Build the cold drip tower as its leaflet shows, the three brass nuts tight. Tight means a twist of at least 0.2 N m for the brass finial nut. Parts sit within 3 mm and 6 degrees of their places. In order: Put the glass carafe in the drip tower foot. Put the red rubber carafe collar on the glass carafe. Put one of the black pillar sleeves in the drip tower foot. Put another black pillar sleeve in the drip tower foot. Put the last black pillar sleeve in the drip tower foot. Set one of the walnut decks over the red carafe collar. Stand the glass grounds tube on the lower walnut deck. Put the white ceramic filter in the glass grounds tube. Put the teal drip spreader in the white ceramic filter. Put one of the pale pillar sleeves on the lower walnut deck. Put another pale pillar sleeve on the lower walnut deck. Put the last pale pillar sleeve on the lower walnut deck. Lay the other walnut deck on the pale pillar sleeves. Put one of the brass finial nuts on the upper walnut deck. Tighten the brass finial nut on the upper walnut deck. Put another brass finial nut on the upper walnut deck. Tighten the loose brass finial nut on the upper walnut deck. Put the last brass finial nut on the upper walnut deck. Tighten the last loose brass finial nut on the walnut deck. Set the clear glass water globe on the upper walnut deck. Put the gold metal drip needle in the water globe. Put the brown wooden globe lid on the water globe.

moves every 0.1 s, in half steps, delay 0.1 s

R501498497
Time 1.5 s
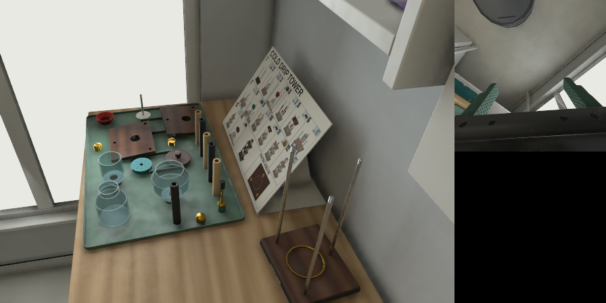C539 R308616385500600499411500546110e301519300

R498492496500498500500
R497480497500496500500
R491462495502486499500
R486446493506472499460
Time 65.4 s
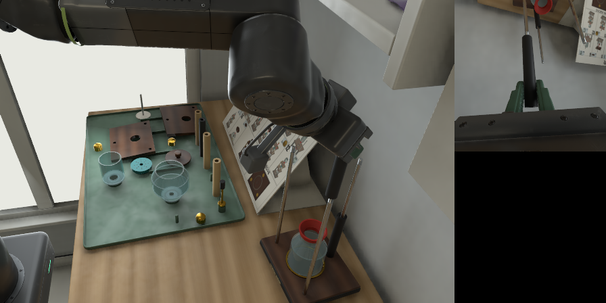C539 R547583358559570540444500583020e422521350

R498506501
R498506501
R498506501
hold
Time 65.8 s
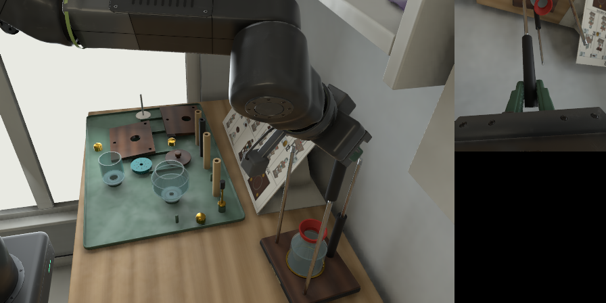C539 R548585358560570540444500583020e423521350

hold
hold
R496508502
R496522502
R496544502
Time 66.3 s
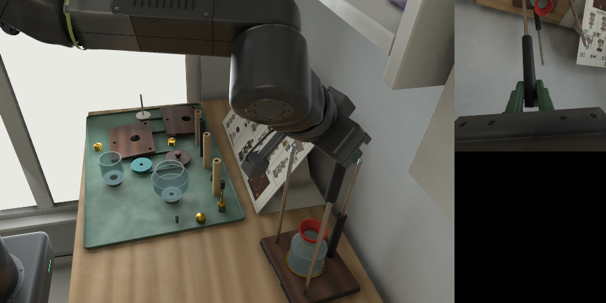C539 R548587358560570540444500583020e423522350

R496562502
R496582502
R498594501
R498598501
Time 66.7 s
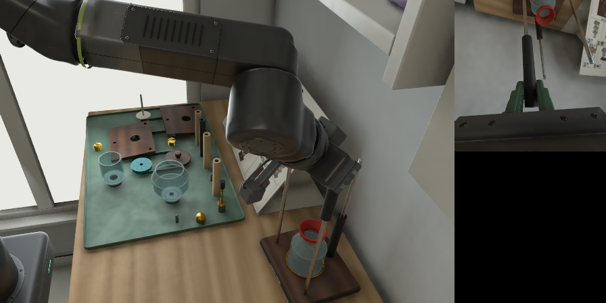C539 R548599358560570540444501583020e427523350

R496598502
R496596502
R494594501
R496592500
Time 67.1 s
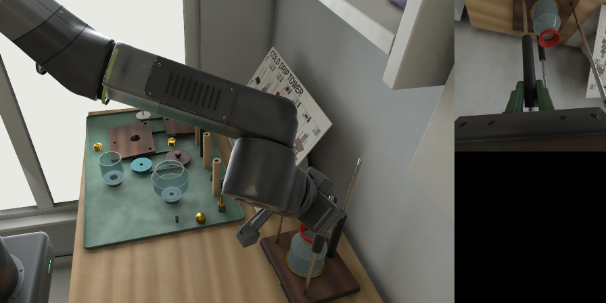C539 R548621358560570540444500583020e436527349

R496592500
R496588500
R496580500
R496566502
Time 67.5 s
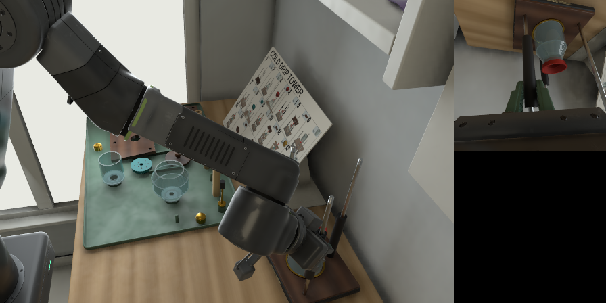C539 R548641358560570540444500583020e447534347

R496552502
R496534502
R496520502
R498508501
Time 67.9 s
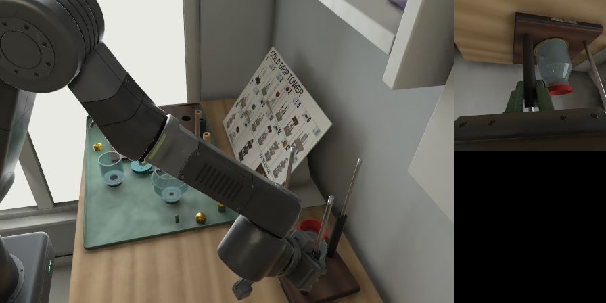C539 R548653358560570540444500583020e454539346

hold
hold
hold
R496498502499500498515
R496498502499500498512
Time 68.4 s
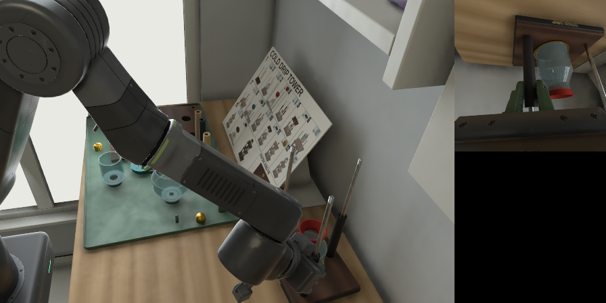C539 R548655358560570540444500583020e455540346

hold
hold
hold
hold
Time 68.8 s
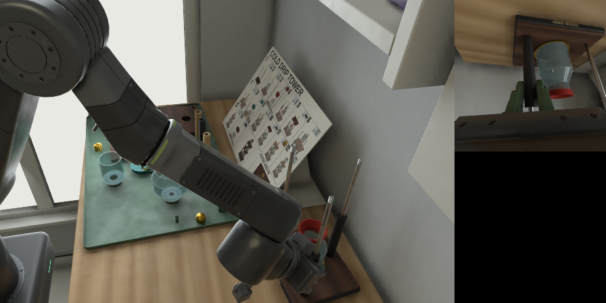C539 R548655358560569540444501583028e455540346

hold
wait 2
R491490495
R481482487
R463470477
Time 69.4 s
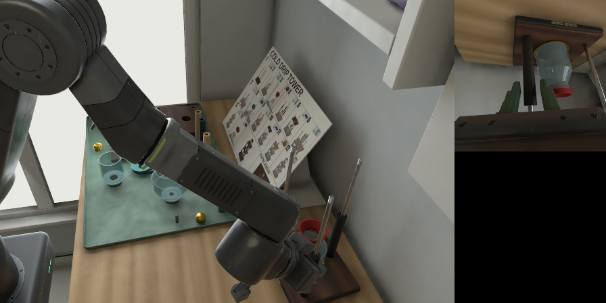C539 R546653357560569540444501583032e453538345

R449460475500498500500
R434454491498494501500
R424452513496490502500
R418452542492482502500
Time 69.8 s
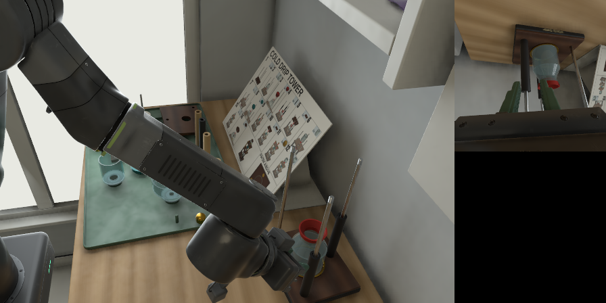C539 R535645354559570541442501581032e444532344

R415452568490474502500
R419458592488468503500
R429468603488464503500
R439480612490460502500
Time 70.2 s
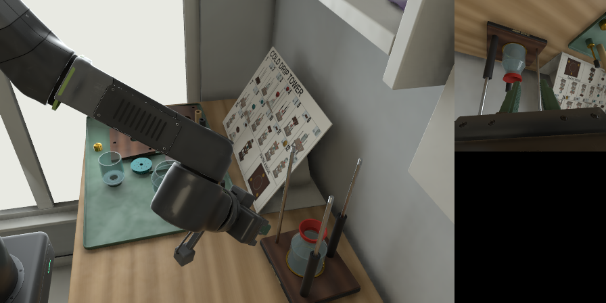C539 R518636370549574546427506568032e428523350

R445488616493458503504
R449492618495458503500
R452496621499458503500
R456498624502458504500
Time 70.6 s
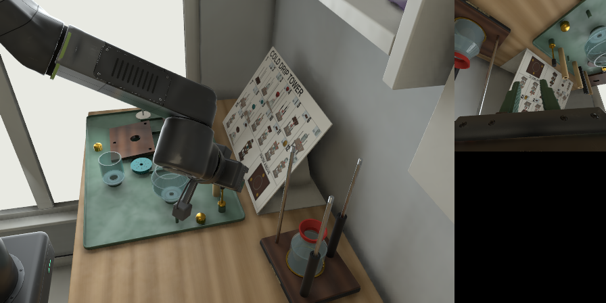C539 R506633395532578554410508542036e421521358

R460500624504460505500
R460500624509462505500
R462502623511464506500
R463510621512466503500
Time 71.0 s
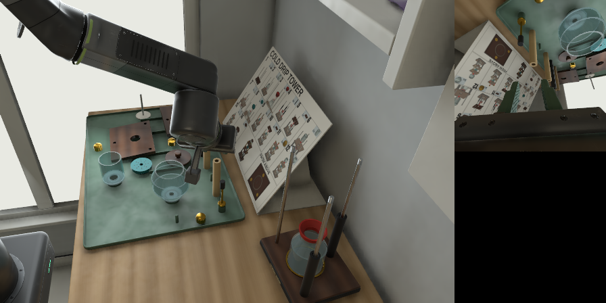C539 R498634422512576564401504515036e424523366

R466520617512470503500
R470530611512478503500
R474538602510484502500
R482538585505490502500
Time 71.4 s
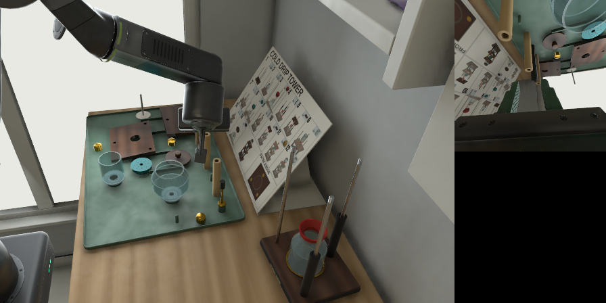C539 R490640450496571571400501493036e433530381

R491532566
R495522542
R497512523502500499500
R498504510
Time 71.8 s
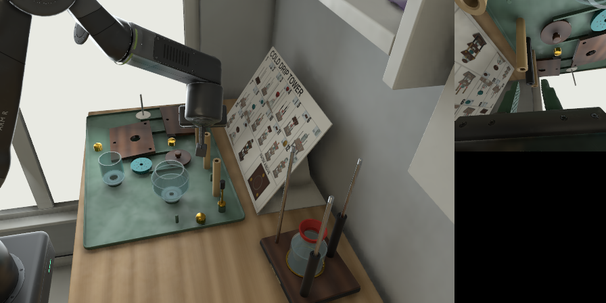C539 R489646460494570571400501491036e436535388

hold
R499498498
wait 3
R500498496
R501498493
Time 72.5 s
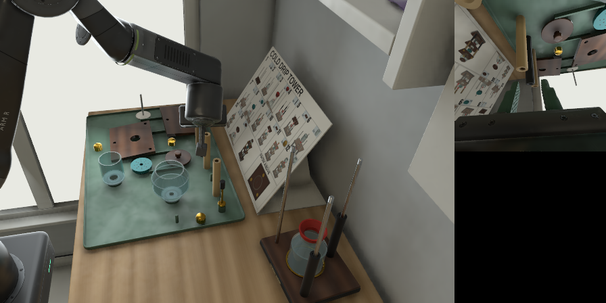C539 R489646461494570571400501491036e436535388

hold
hold
hold
R497504508
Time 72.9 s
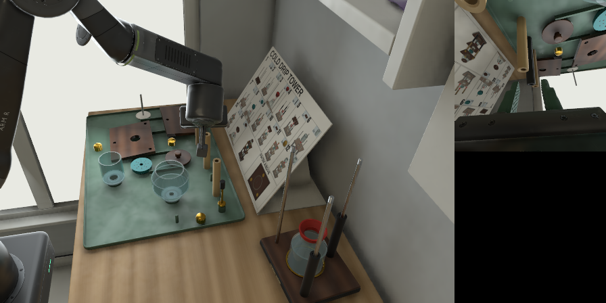C539 R489646460494570571400501491036e437535388

R497512517
R496526530
R496534539
R497538546
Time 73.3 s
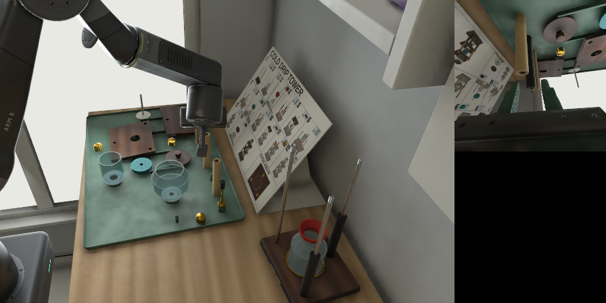C539 R489650465494570571400500491036e438537391

R496538544
R495530533
R497518521
R498508510
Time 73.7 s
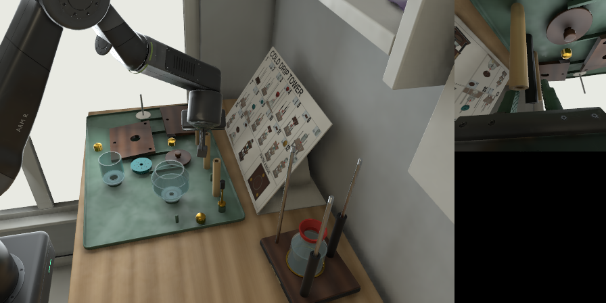C539 R488658475494570571400501491036e442544399

R498502501
hold
R498496496502500499464
hold
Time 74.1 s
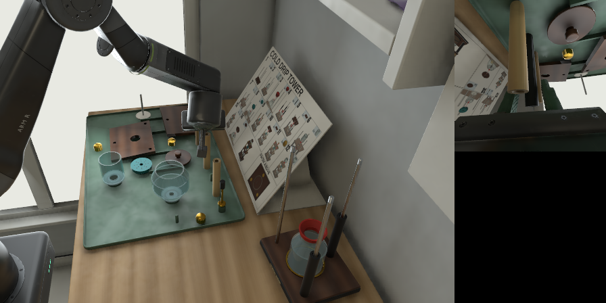C539 R488659475494570572400501491036e442544399

R499498498
hold
hold
hold
hold
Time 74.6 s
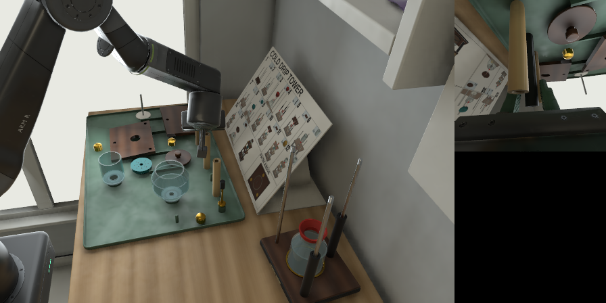C539 R488659475494569572400501491021e442544399

hold
hold
hold
hold
hold
hold
hold
R499498498500500500500
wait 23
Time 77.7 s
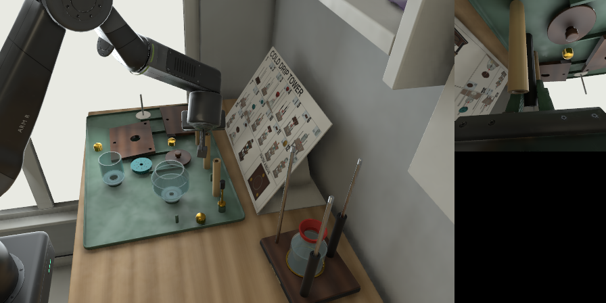C539 R488659475494570572400501491020e442544400

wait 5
R499484498
R499466498
R498444496
R498424496
R501400493
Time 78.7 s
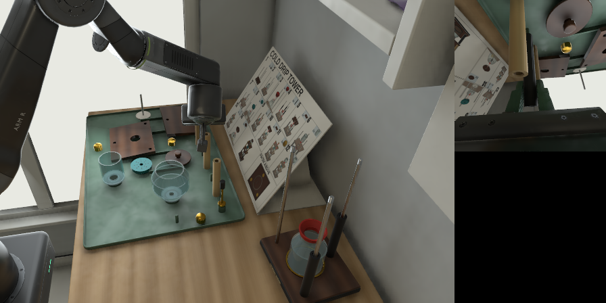C539 R488652475494570572400500491020e439541397

R505384487
R516382473500504500500
R529386458502508499500
R540392444502514499500
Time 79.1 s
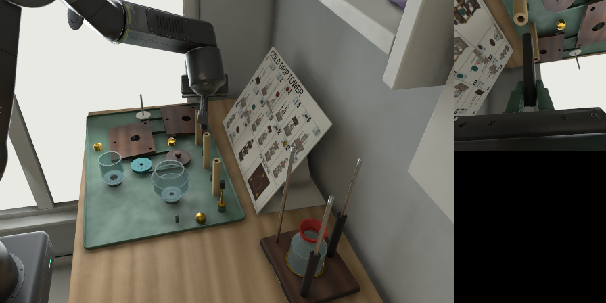C539 R491626471496570572400501494020e428529385

R545398435504520498500
R546402428504526498500
R545406422504530498500
R547410415504530498500
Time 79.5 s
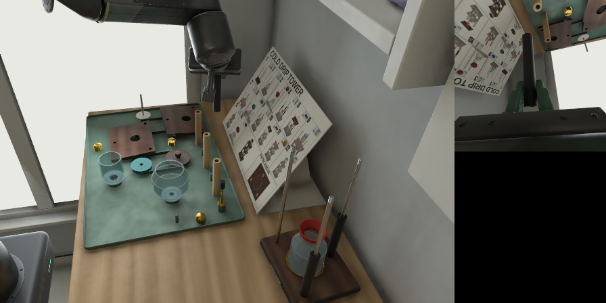C539 R501604457508568573401502510020e419523373

R549416411504532498500
R549424407503532501500
R550430404501532502500
R552438399498534501500
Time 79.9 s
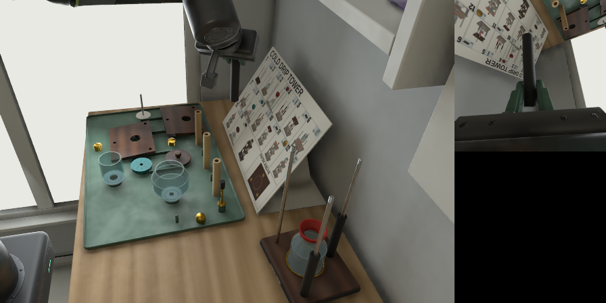C539 R510589440523566571405501530020e414520366

R553444396496534502500
R555456391497532503500
R559468389497530503500
R557488390496526502500
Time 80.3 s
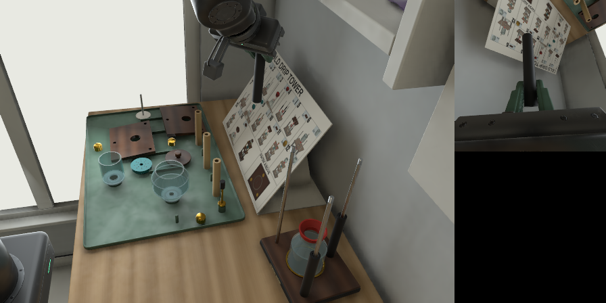C539 R524576414540568561416500555020e410518359

R554506398496520502500
R545522415498514501500
R532526437
R516524462499504498500
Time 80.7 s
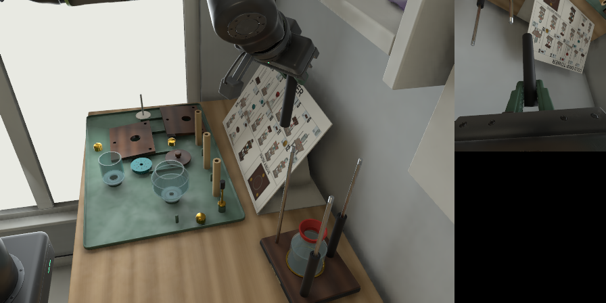C539 R534577395546570555424500565020e415519357

R507518481
R501508493
hold
hold
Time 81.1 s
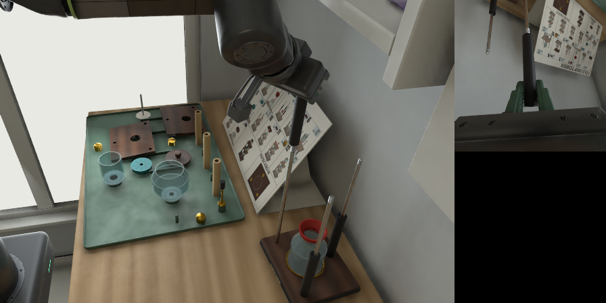C539 R537581390548569554425500566020e417520356

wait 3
R496498502
hold
R496498502
hold
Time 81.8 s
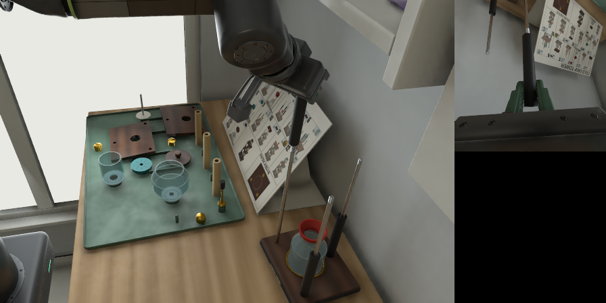C539 R537581390548569554425500566020e417520356

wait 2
R496504502
R497508503499500498500
R497510503
R498510501
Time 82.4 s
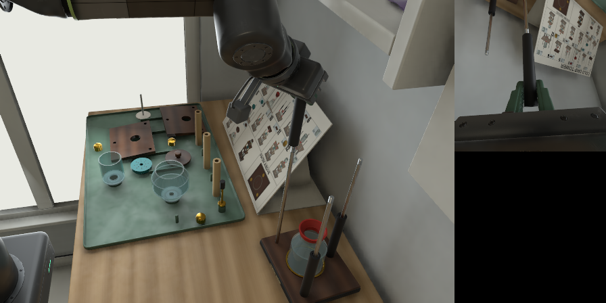C539 R537582391548569554425501566020e417520356

R497510499
R497508499
R497504499
hold
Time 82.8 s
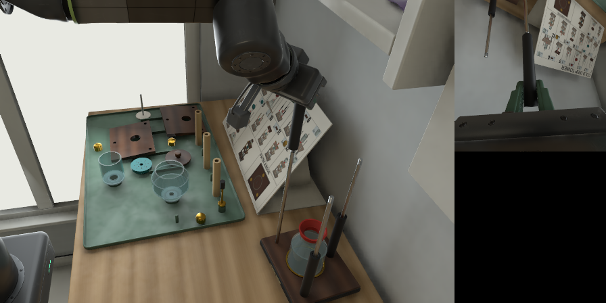C539 R537585391549569554425501566020e417520356

hold
hold
R496510500
R496524500
R496544500
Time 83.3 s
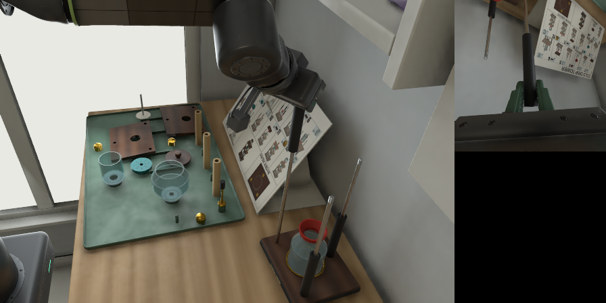C539 R537587391549569554425501566020e418520356

R496562500
R497578499
R497588499
R497594497
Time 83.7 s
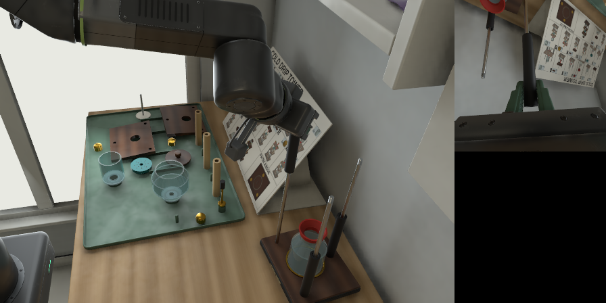C539 R537601391549569554425501566020e422521357

R497598497
R497600497
R497600497
R497598497
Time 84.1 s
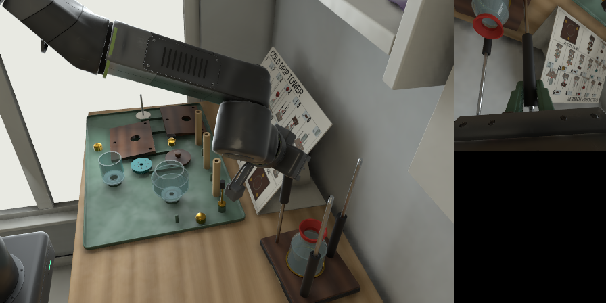C539 R537623391548569554425501566020e431525358

R497596497
R495590498
R492582497
R494568496
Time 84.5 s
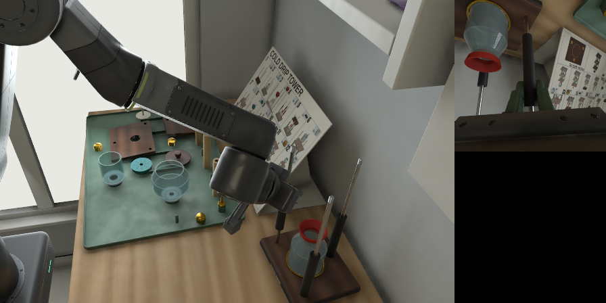C539 R537644391548569553425501566020e444532359

R494552496
R494534496
R494520496
R494510496
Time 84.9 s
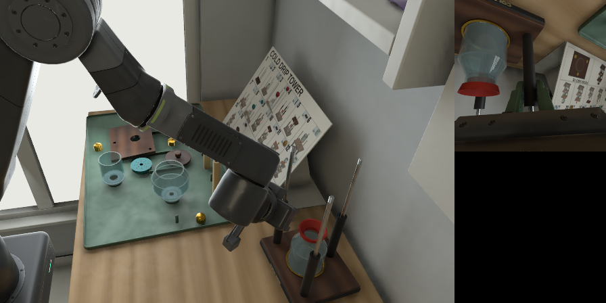C539 R537654391548569553425501566020e451537359

hold
hold
R497498499
hold
hold
hold
R497498499
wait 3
R497498499500500500514
R497498499500500500512
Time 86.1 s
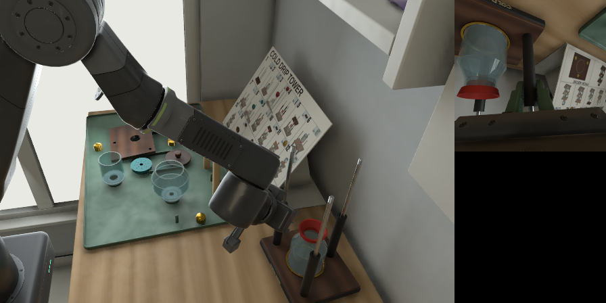C539 R537655391548569553425501566020e452538359

hold
hold
hold
hold
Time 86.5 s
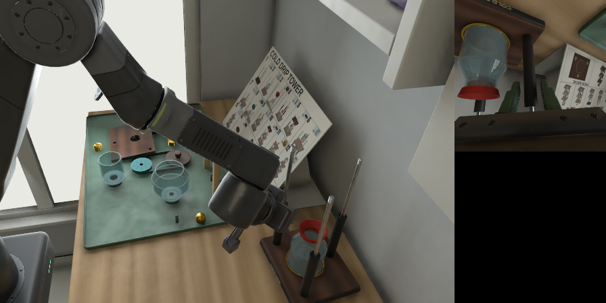C539 R537655391548569553425501566032e452538359

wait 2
R490492492
R476484480499498498500
R461472467497496499500
R454462462497494497500
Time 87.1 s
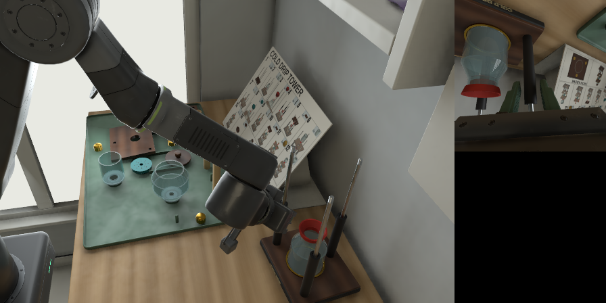C539 R535653389548569553425502566032e450536358

R445456472494492496500
R437454492491488495500
R425450519486480493500
R414448542481472491500
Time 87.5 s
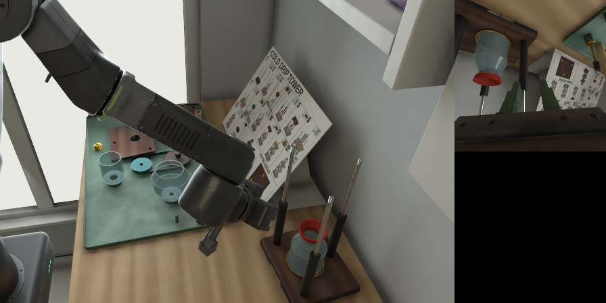C539 R521643384546571553420508559032e433526356

R407450561477464489500
R406458572474458488500
R411468583473454484500
R418478589473452484500
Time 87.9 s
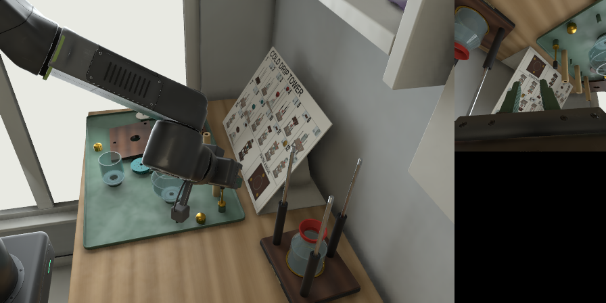C539 R504634395539576552410522537032e418520359

R422488593473450484500
R426496593473448484500
R431498594472446482500
R436500591472446482540
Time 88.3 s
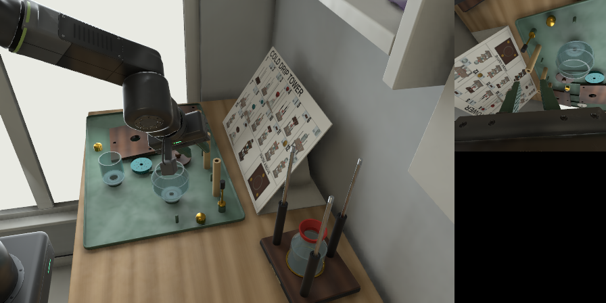C539 R487631415530582549407537495032e406518363

R439504592472444482540
R441508596472444482540
R441512597473444484540
R441516597473444484522
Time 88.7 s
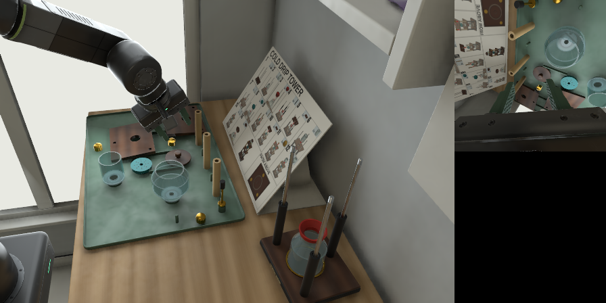C539 R474632436523588541425543450063e404518371

R442518595473442484500
R443520592471442485500
R443524590472444487500
R438532590473446488500
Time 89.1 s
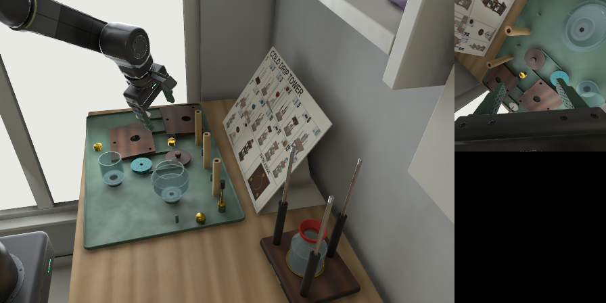C539 R461636457519594529459535416085e404522385

R433536588472448491500
R428540584472450493500
R427546576475454494500
R428556568479460497500
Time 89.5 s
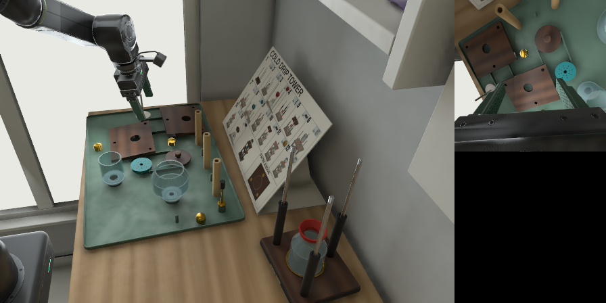C539 R447644477517597515498516401085e402530404

R438566562484468499500
R451574556488476499500
R466572542493484499500
R479562527497492499500
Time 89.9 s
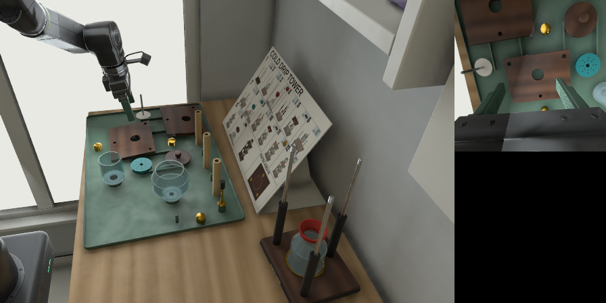C539 R433658491517598506523502403085e397542421

R490544516
R495526509
R497512503
hold
